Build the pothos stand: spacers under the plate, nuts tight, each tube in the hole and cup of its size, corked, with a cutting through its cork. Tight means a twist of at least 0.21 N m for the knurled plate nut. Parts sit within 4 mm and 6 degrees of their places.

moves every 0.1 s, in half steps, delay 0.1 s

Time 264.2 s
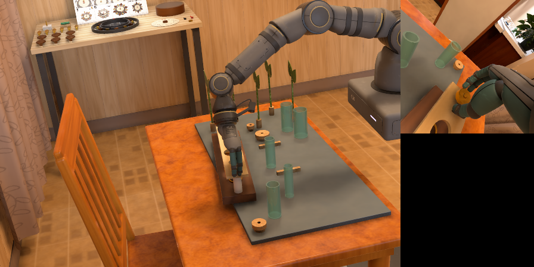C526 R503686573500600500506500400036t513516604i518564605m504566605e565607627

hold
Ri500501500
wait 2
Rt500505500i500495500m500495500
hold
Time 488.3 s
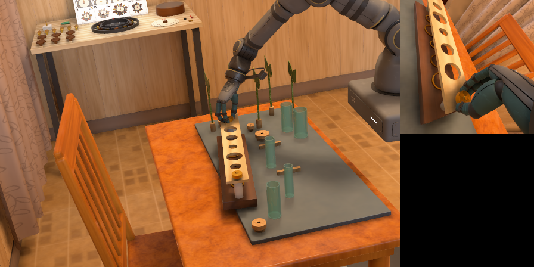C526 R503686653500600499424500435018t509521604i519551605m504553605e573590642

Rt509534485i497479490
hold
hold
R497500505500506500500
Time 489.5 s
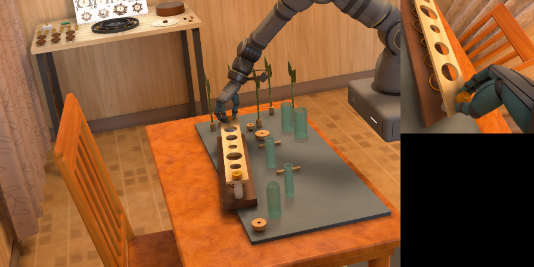C526 R503686653500600500416500446018t509521604i517550605m504554605e575588641

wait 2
Rt507519495i500489496m500492497
Rt499500500i500499500m500499500
Rt500499500i500501500m500501500
Rt500499500i499502500m500502500
Rt500499500i499502500m500502500
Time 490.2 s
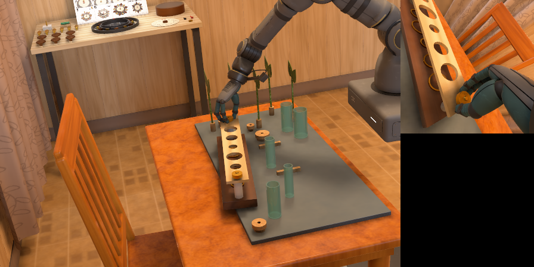C526 R503686653500600500415500447022t508519604i518552606m504555606e575588641

Rt500498500i499502500m500502500
Rt502494499i499510499m500508499
Rt503493500i499515499m500511500
Rt503496500i500515499m500507500
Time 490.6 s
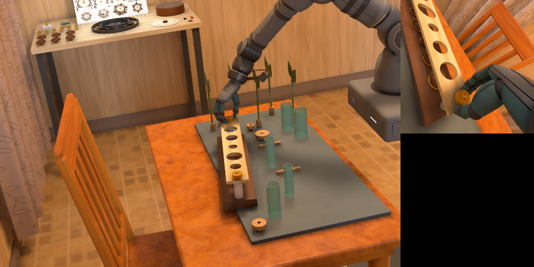C526 R503686654500600500415500447032t510515604i517559605m503561605e575588641

Ri500509499
Rt501500500i501500500
Rt501500500i501496501
Rm500501500
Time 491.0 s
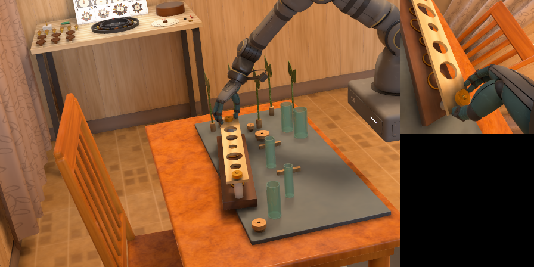C526 R503686654500600500415500448042t512513604i518569605m503565605e575588641

hold
hold
R498500500500496500500
R498500500500490500500t500501500i500499500
R498500502500482500500m500499500
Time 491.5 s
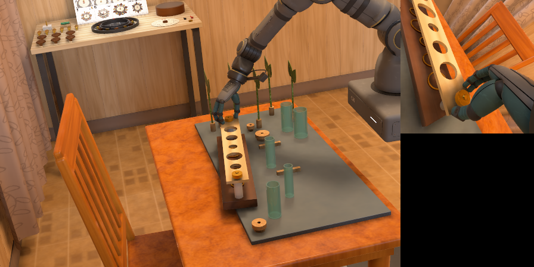C526 R503686654500600500415500447041t512513604i518566606m503566605e575588641

R500500502500474500500i500499500
R501500504500468500500t501504500i500496500m500498500
R500500502500464500500t501500500i500499500m500499500
R498500502500464500500t500501500m500499500
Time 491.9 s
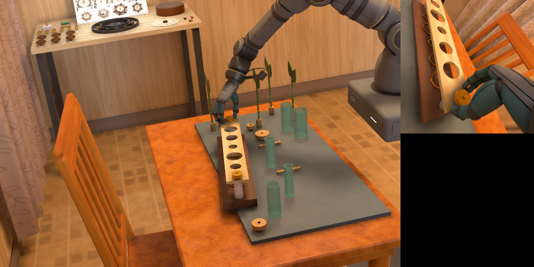C526 R502686654500600500425500434037t513515604i518564606m503565605e573590643

R498500502500466500500
R498500502500474500500
R500500502500482500500
R500500502
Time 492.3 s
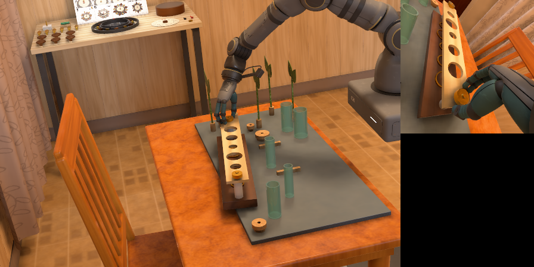C526 R502686654500600500439500421037t513515604i518564606m504564605e571593645

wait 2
Rt500502500i500496500m500497500
Rt500504500i500494500m500495500
Rt500504500i500494500m500495500
Rt500504500i500494500m500495500
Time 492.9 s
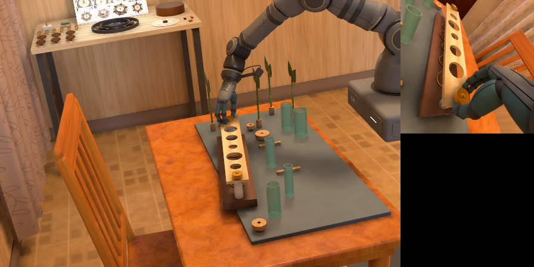C526 R502686654500600500441499420033t513516604i518562606m504562605e571594645

Rt500504500i500493500m500495500
Ri500493500m500495500
Rt500499500i500497499m500495500
Rm500495500
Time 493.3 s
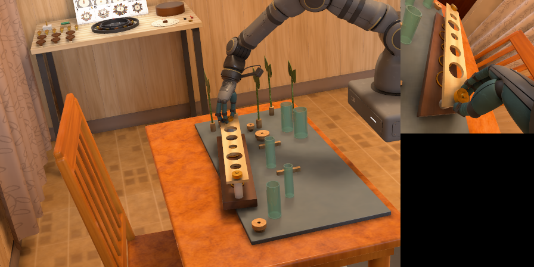C526 R502686654500600500440499420024t513519605i518557606m504556605e571594645

Rt500501500i500496499m500499500
Rt500507499i499493499m500499499
Rt501512498i499490498m500497499
Rt501515497i499488497m500495498
hold
Ri500487496m500495498
hold
R500500502500502500500
R500500502500506500500
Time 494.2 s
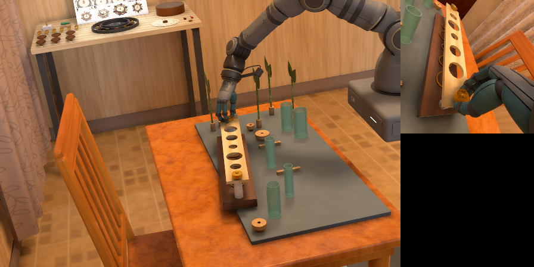C526 R502686654500600500440499420021t513520605i519554606m503553605e571594645

R500500502500512500500
R502500500500518500500e503492487
R502500502500522500500
R502500502500522500500
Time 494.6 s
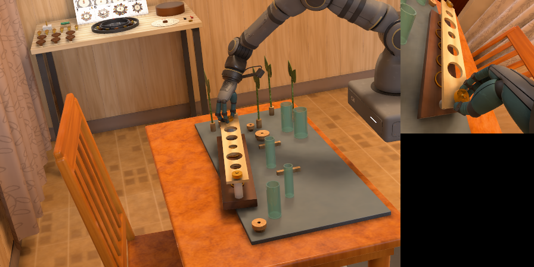C526 R502686654500600500435499424020t512521605i519554606m503553605e572593645

R500500502500518498500
R500500502500514498500
Rt504514496i498488496
hold
